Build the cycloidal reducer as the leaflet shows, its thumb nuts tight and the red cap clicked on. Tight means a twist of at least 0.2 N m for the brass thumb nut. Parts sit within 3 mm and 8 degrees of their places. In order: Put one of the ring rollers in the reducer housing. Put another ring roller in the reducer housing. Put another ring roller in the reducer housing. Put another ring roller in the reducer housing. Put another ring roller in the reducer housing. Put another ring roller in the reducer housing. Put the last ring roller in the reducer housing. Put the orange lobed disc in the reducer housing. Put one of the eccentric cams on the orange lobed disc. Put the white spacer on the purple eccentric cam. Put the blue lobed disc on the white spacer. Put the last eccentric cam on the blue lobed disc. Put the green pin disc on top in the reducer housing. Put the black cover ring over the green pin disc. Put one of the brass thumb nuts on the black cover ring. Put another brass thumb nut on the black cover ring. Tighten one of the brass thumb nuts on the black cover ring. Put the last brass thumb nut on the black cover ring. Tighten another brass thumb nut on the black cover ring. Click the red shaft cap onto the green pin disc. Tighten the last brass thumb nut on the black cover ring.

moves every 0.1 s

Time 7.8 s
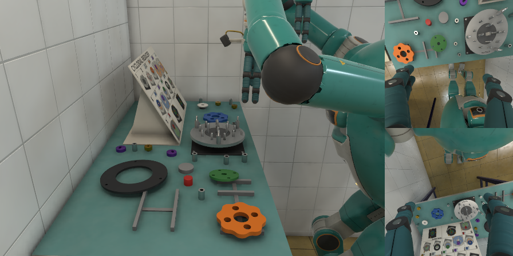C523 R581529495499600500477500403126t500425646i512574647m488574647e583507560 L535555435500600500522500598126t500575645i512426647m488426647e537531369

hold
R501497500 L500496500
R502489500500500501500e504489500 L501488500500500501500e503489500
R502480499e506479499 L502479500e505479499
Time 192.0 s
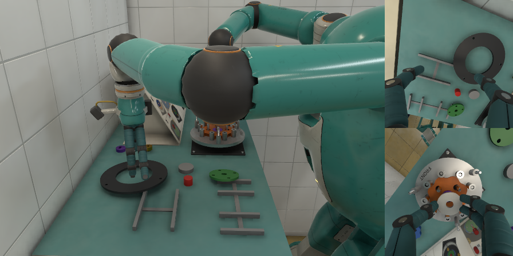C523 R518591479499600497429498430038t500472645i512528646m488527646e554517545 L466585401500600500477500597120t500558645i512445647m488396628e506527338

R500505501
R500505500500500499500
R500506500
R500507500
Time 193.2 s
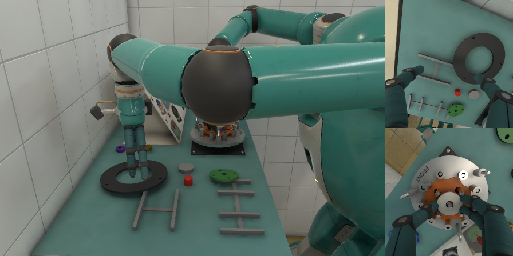C523 R518597479501600497429499430038t500472645i512528646m488527646e553520545 L466585401500600500477500597120t500558645i512445647m488396628e506527338

R500501501
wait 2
R500501500
hold
R500501500t500509498i500492498m500493499
hold
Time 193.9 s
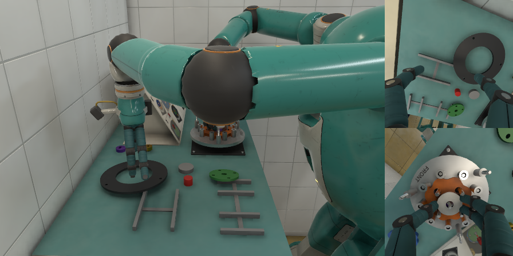C523 R518597480501600497429498430038t500472645i512528646m488527646e553521545 L466585401500600500477500597120t500558645i512445647m488396628e506527338

hold
R500502500
R500504500
R500505499t500508498i500493498m500495499
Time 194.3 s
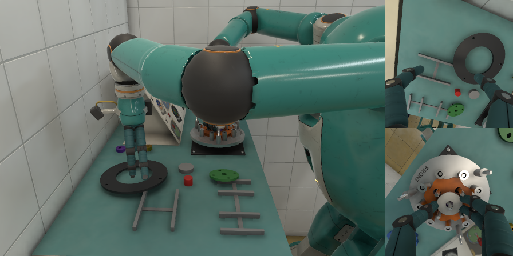C523 R518598480501600497429498430038t500472645i512528646m488527647e553521545 L466585401500600500477500597120t500558645i512445647m488396628e506527338

R500504499
hold
R501503500t500509498m500494499
Rt500510498i500492498m500493499
Rt500511497i500491498m500492499
Rt500508498i500493498m500494499
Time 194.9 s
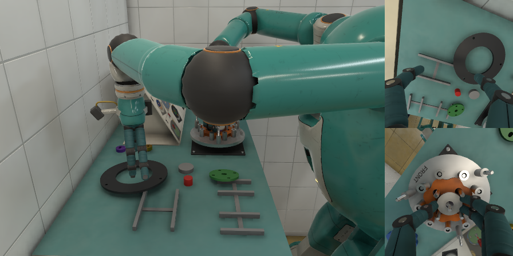C523 R518599479501600497429499430038t500472645i512528646m488527647e553522545 L466585401500600500477500597120t500558645i512445647m488396628e506527338

Rt500503500i500498500m500498500
Rt500499500i500501500m500501500
Rt500497500i500502500m500502500
Rt500496500i500503500m500504500
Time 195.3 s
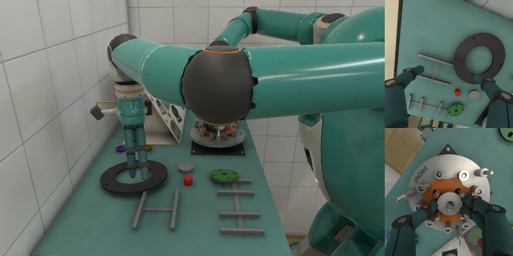C523 R518599479501600497429499430041t500471645i512530646m488528646e553522545 L466585401500600500477500597120t500558645i512445647m488396628e506527338

Rt500495500i500504500m500505500
Rt500495500m500505500
Rt500494501i500502500m500505501
Rm500505501
Rt500495501m500505501
R500501500t500495501
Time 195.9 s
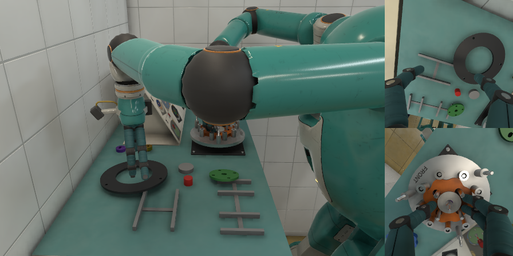C523 R518599479501600497429499430048t500468645i512533646m488532646e553522545 L466585401500600500477500597120t500558645i512445647m488396628e506527338

R500498501t500495501m500505501
R500493501
R500487500t500499500m500501500
R500484499t500502499m500498499
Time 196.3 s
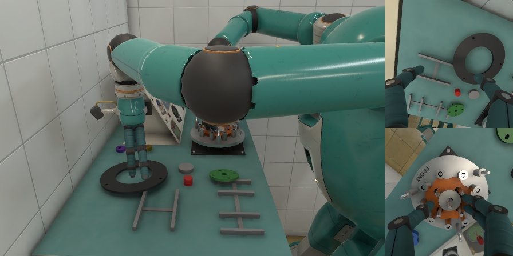C523 R518596479501600497429499430054t500463646i512533646m488536647e553520545 L466585401500600500477500597120t500558645i512445647m488396628e506527338

R500489499
Rt500502500
Rm500499500
hold
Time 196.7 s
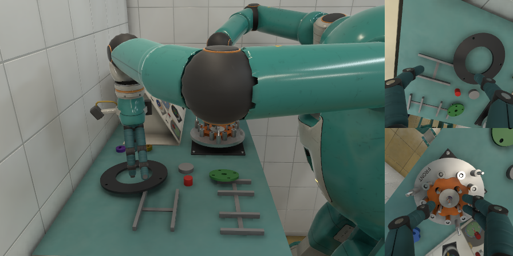C523 R518593479501600497429499430051t500465646i512533646m488534646e554519545 L466585401500600500477500597120t500558645i512445647m488396628e506527338

R500498501t500496500i500505500m500504500
R500489505t500487500i500514500m500513500
R501480512500501500500t500479500i500521500m500521500
R501484531500503500500t500475500i500525500m500525500
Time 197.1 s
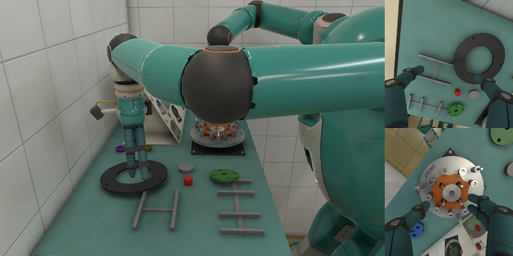C523 R519587483501600497428498431080t500451646i512547647m488548647e557516546 L466585401500600500477500597120t500558645i512445647m488396628e506527338

R502494550501504500500e539488519
R503503559501505500500e544489519
R502506560501505500500
R502510560501505500500
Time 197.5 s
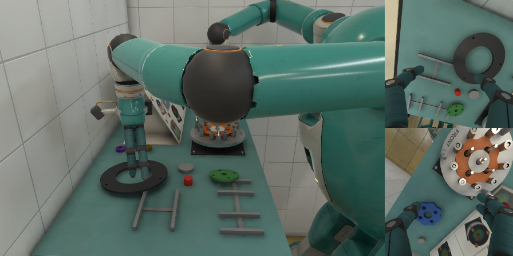C523 R519588509500600498423499436107t500437646i512561647m488562647e574512554 L466585401500600500477500597120t500558645i512445647m488396628e506527338

R501511558501505501500
R501515554501505501500
R501519548501504501500
R501525536501503500500
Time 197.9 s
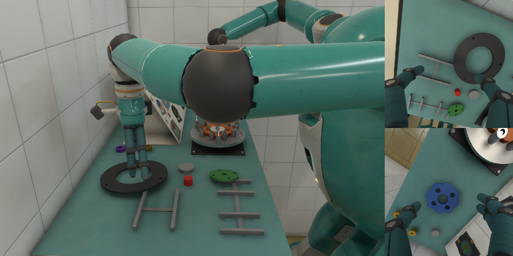C523 R520596532499600499419499442108t500437646i512561647m488562647e586512557 L466585401500600500477500597120t500558645i512445647m488396628e506526338

R500527524501502500500
R499522512501501501500
R499515503
R500508500
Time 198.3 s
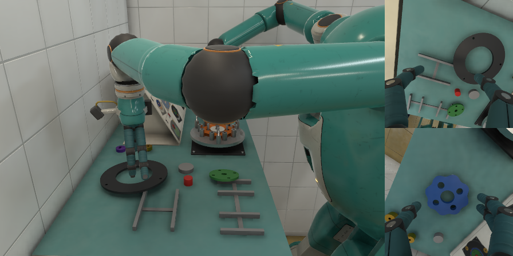C523 R520605536499600499418499443108t500437646i512561647m488562647e585515558 L466585401500600500477500597120t500558645i512445647m488396628e506526338

hold
hold
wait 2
R500508501
R501516502
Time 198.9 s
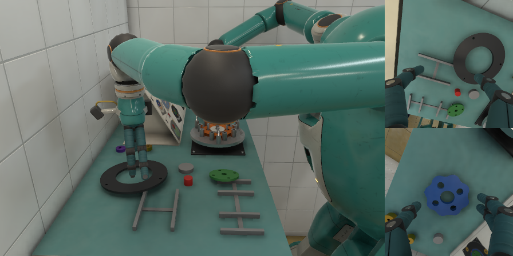C523 R520606536499600500418499443108t500437646i512561647m488562647e585516558 L466585401500600500477500597120t500558645i512445647m488396628e506526338

R501516501
R500512500
hold
R500502500
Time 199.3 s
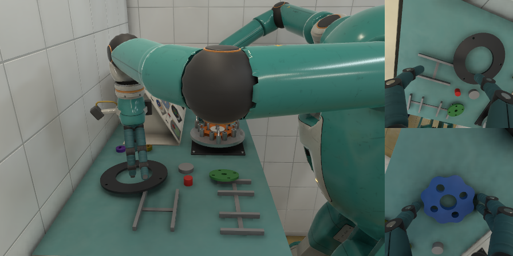C523 R520611537499600500418499443108t500437646i512561647m488562647e583518558 L466585401500600500477500597120t500558645i512445647m488396628e506526338

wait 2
Rt500505500i500496500m500496500
Rt500506500i500495500m500495500
Ri500495500m500495500
Ri500495500m500495500
Rt500502500i500495500m500495500
Rt500502500i500495500m500495500
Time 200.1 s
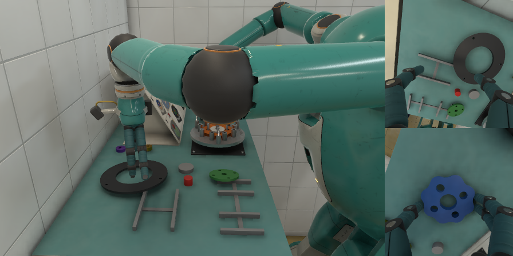C523 R520611537499600500418499443096t500442646i512555646m488555646e583518558 L466585401500600500477500597120t500558645i512445647m488396628e506526338

Rt500503500i500494500m500495500
Rt500504500i500494500m500499500
Rt500500501i500499500m500499500
Rt500506501i500496501m500495501
Rt500513501i500491501m500489501
Rt500518500i500487500m500486500
Rm500487500
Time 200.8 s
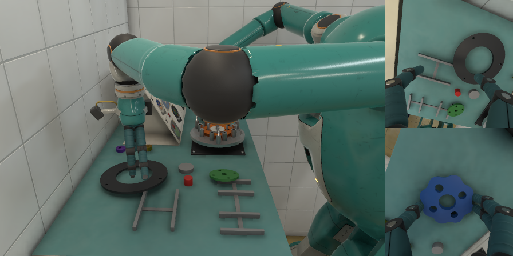C523 R520611537499600500418499443090t500444646i512551647m488552647e583518558 L466585401500600500477500597120t500558645i512445647m488396628e506526338

R500499500t500518500i500486500m500485500
R501489499
R501478497
R500469489500498500500
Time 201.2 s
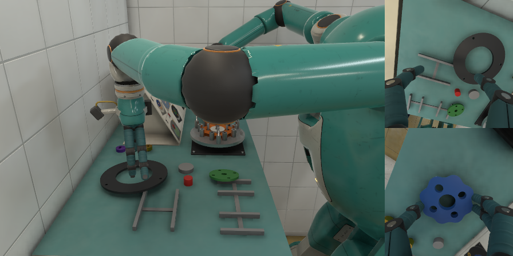C523 R520607536499600500418499443090t500444646i512550647m488552647e585516558 L466585401500600500477500597120t500558645i512445647m488396628e506526338

R498466480500495500500
R497468469500492499500e493490497
R497473459500490499500
R497480452500488500500
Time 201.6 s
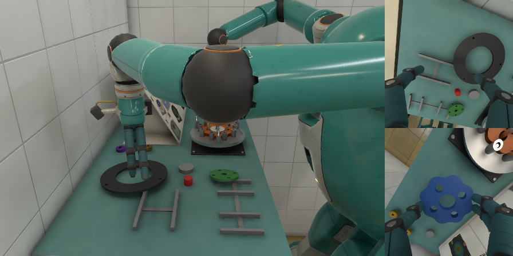C523 R519593523499600500425499434090t500444646i512550647m488552647e583512557 L466585401500600500477500597120t500558645i512445647m488396628e506526338

R498485448500487500500
R497489444500486500500
R496491442500485500500e460503486
R497493443500486499500e458503483
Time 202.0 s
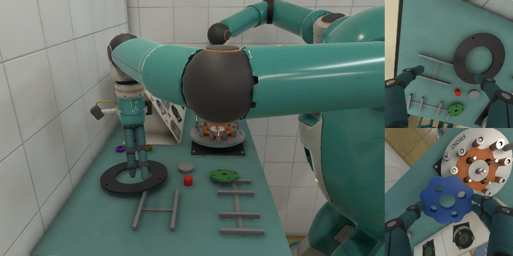C523 R518588499499600500441499419090t500444646i512550647m488552647e569513552 L466585401500600500477500597120t500558645i512445647m488396628e506527338

R497494447500487499500e459504480
R498502457499489500500e467506481
R498511469499492500500
R499514484499496500500
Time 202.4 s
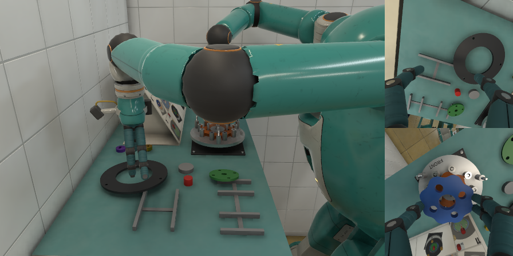C523 R517588480499600500455500411090t500444646i512550647m488552647e553516544 L466585401500600500477500597120t500558645i512445647m488396628e506526338

R500512495
R500506500
hold
hold
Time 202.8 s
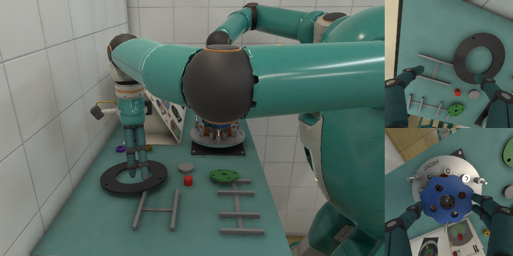C523 R517592479499600499456499410090t500444646i512550647m488552647e552518543 L466585401500600500477500597120t500558645i512445647m488396628e506526338

R500500500
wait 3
R500500501
R500501501
R500503500500501500500
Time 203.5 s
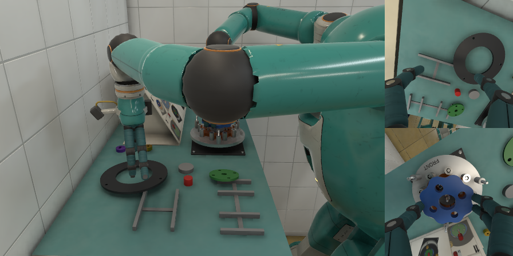C523 R517592479499600499455499410090t500444646i512550647m488552647e552518544 L466585401500600500477500597120t500558645i512445647m488396628e506526338

R500504500
R500504500
R501504500
R501504500
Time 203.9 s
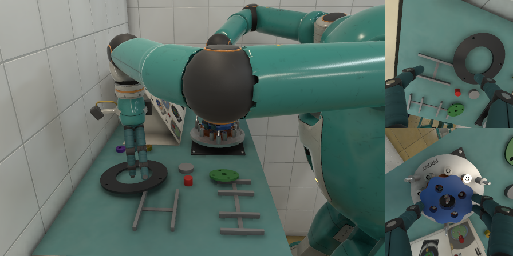C523 R517594479499600499455499411090t500444646i512550647m488552647e552519544 L466585401500600500477500597120t500558645i512445647m488396628e506526338

R500504501
hold
hold
hold
Ri500505500
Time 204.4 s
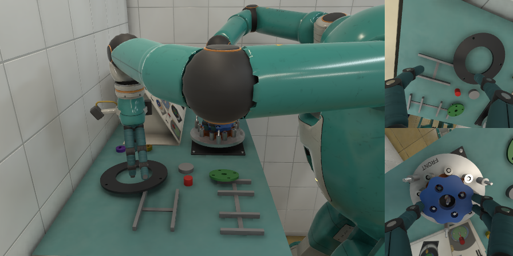C523 R517595479499600499455499411090t500444646i512550647m488552647e552520544 L466585401500600500477500597120t500558645i512445647m488396628e506526338

Ri500509499
Ri500511498
Rt500515500i500511498m500483500
Ri500511498m500481500
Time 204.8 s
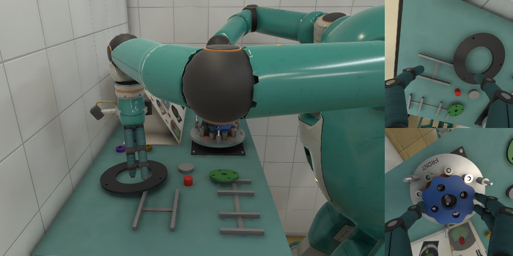C523 R517595479499600499455499411093t500447646i512560645m488555646e552520544 L466585401500600500477500597120t500558645i512445647m488396628e506526338

Ri500511497
Ri500511497m500480500
Ri500511496
Ri500510497
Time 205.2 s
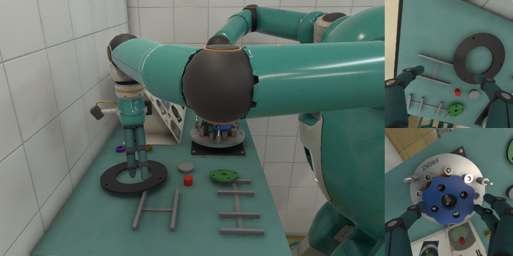C523 R517595479499600499455499411100t500447646i512573642m488555646e552520544 L466585401500600500477500597120t500558645i512445647m488396628e506526338

hold
hold
hold
R500500500498499497500
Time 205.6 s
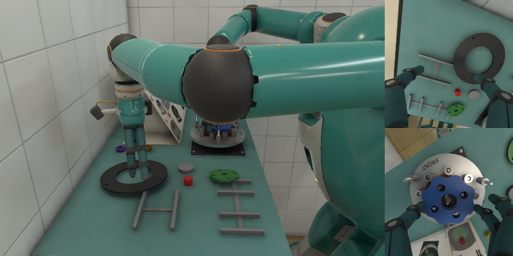C523 R517595479500600499455499411103t500447646i512579640m488555646e552520544 L466585401500600500477500597120t500558645i512445647m488396628e506526338

R500500500496499494500
R500501500
R500501500499500499500
R500502500
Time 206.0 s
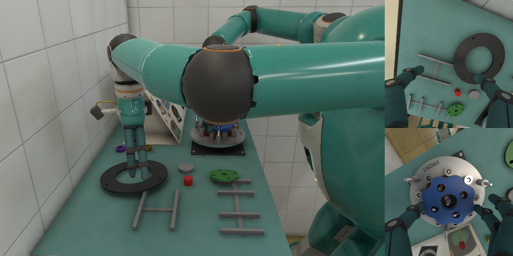C523 R517595479505600495456498410103t500447646i512579640m488555646e552520544 L466585401500600500477500597120t500558645i512445647m488396628e506526338

R500502500
R500503499
R500504499
R501504499
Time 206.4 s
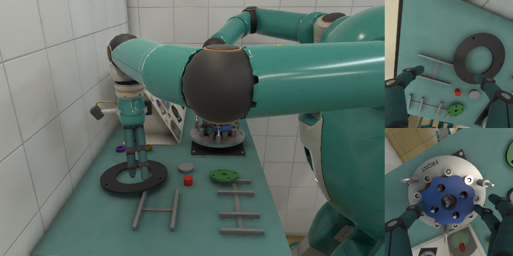C523 R517597479504600496456498410103t500447646i512579640m488555646e552521544 L466585401500600500477500597120t500558645i512445647m488396628e506526338

R501504500
hold
R500501500
hold
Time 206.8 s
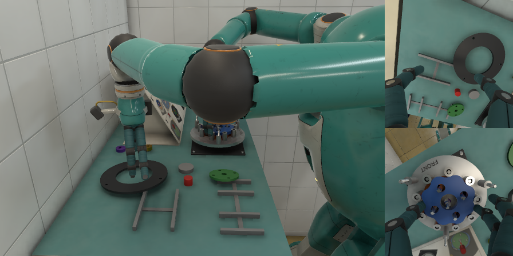C523 R518598479505600495456498410103t500447646i512579640m488555646e552522544 L466585401500600500477500597120t500558645i512445647m488396628e506526338

hold
Rt500494499i500505498m500503500
Rt500493499m500504500
Rt500492498i500505498m500506500
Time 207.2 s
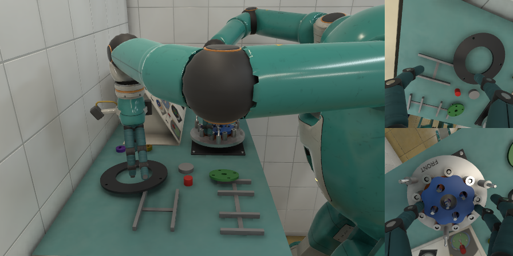C523 R518598479504600495456498410111t500442645i512583639m488557646e552522544 L466585401500600500477500597120t500558645i512445647m488396628e506526338

Rt500496499i500504499
Rt500501500i500504499m500501500
Rt500504501i500504499m500498500
Rt500505501i500504498
Rt500504500i500504498
Rt500503500i500504498
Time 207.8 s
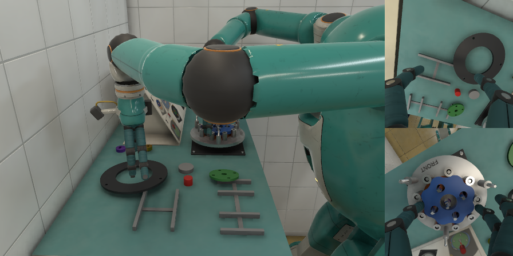C523 R518598479504600495456498410112t500445645i512590636m488558646e552522544 L466585401500600500477500597120t500558645i512445647m488396628e506526338

Ri500504498
Rt500503499i500503498
Ri500503498
R500499500i500503498
R500494500t500503499i500502499
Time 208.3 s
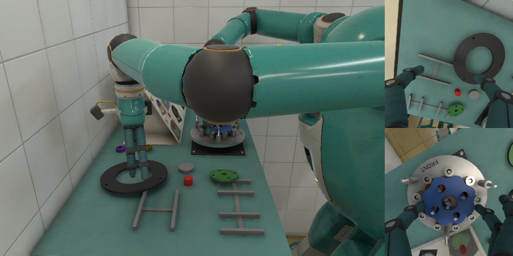C523 R518598479505600495456498410113t500447644i512594634m488558646e552522544 L466585401500600500477500597120t500558645i512445647m488396628e506526338

R500488500t500505500i500502499
R499485499t500506500i500502499
R499486499t500501501i500502499
R500492500t500497501i500502499
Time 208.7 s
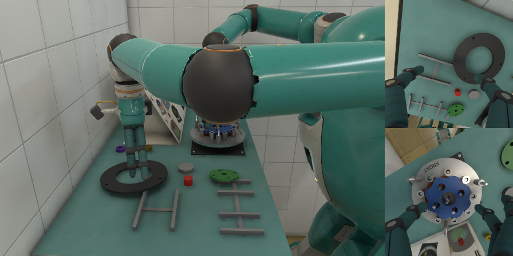C523 R517592479504600495456498410109t500452644i512597633m488558646e553519544 L466585401500600500477500597120t500558645i512445647m488396628e506526338

Rt500495501i500502499
R500500500i500502498
Ri500503498
Rt500499500
Ri500501499
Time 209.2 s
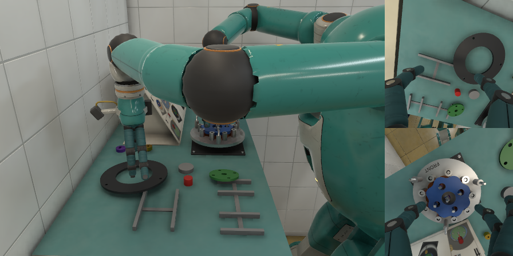C523 R517591479504600495456498410116t500447645i512601630m488558646e553519544 L466585401500600500477500597120t500558645i512445647m488396628e506526338

R500495500i500502499 L500500500500496500500t500499500i500508500m500539519
R500485500i500502498 L500500500500488500500t500496500i500512500m500542519
R500481500 L500499500500477500500i500512500
R500484500 L500499500500467500500t500496500i500512500m500519503
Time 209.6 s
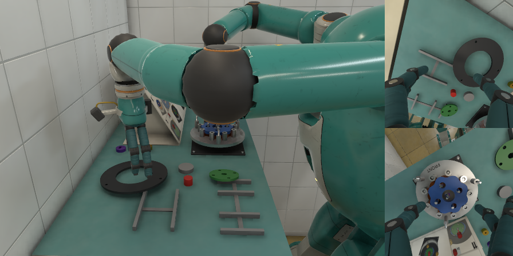C523 R517586479504600495456498410117t500447645i512602630m488558646e553517544 L466585401500600500459500591094t500555645i512455647m488433646e506526338

R500491500i500504496 L499500500500461500500i500512500m500514501
R500496500i500504497 L499500500500459500500t500498500i500512500m500513500
L500500500500459500500t500496500i500506500m500513500
Ri500504497 L500500500500460500500t500493500i500505500m500512500
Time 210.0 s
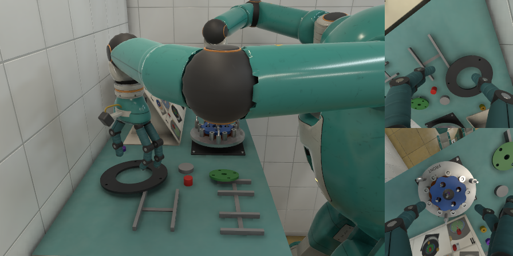C523 R517584479504600495456498410117t500446645i512603629m488558646e554515544 L466585401500600500414500551078t500552645i512467647m488448646e506526338

Ri500501499 L500500500500465500500t500491500i500504500m500512500
L500500500500471500500t500490500m500512500
Ri500501499 L500500500500479500500t500490500m500512500
L500500500500487500500t500489500m500512500
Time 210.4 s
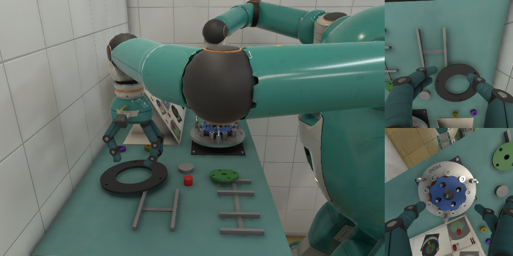C523 R517584479504600495456498410117t500446645i512603629m488558646e554515544 L465585401500600500400500509058t500542646i512471647m488462646e506527338

Ri500503497 L500500500500493500500t500488500m500505500
Lt500495500m500505500
Ri500501499 Lt500495500m500503500
L500500500500500500500t500497499i500503499m500504499
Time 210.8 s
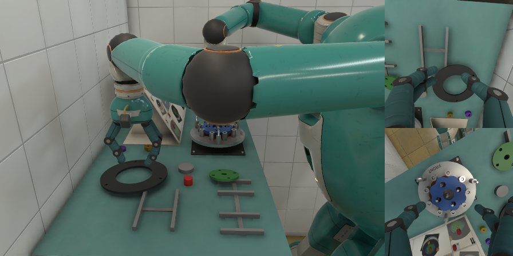C523 R517584479504600495456498410118t500446645i512605627m488558646e554515544 L465585401500600500400500503046t500533646i512471647m488469647e506527338

Lt500498500i500500499m500502500
Lt500496499i500503499m500503499 B500499495
Lt500500501i500499500m500500501 B501497483
B502494467
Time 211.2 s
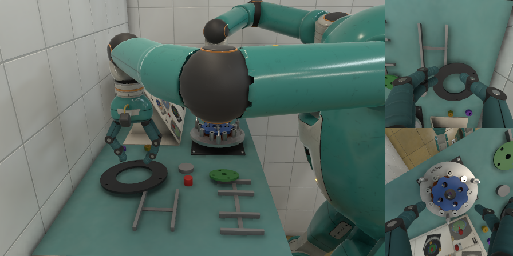C523 R519584481504600496454498411118t500446645i512605627m488558646e556515546 L465585404500600500400500505040t500529645i512473646m488472646e505527341

B504491451
B505490440
B505489435
R500500500 B504489436
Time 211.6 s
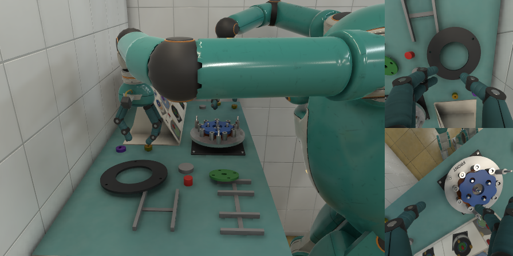C523 R529584499504600495439498421118t500446645i512605627m488558646e578515557 L463585433500600500402500522042t500530646i512472646m488471647e492527364

B503490443
B503492454
B502494470
L499500499 B501498487
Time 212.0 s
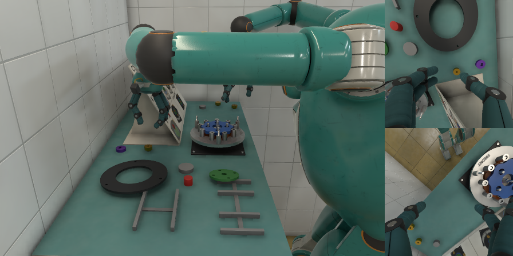C523 R541584513503600494428498430118t500446645i512605627m488558646e597515563 L466585457500600500407500536042t500530646i512472646m488471647e484527384

hold
hold
hold
hold
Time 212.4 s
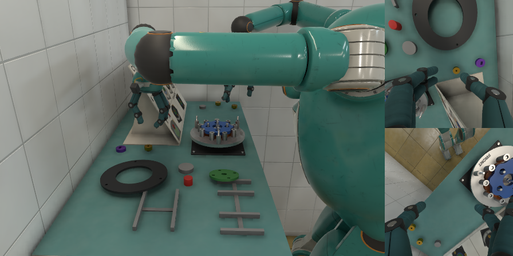C523 R541584513503600494428498430118t500446645i512605627m488558646e597515563 L466585457500600500407500536042t500530646i512472646m488471647e484526384

hold
hold
hold
R501499513 L492505503502491500500
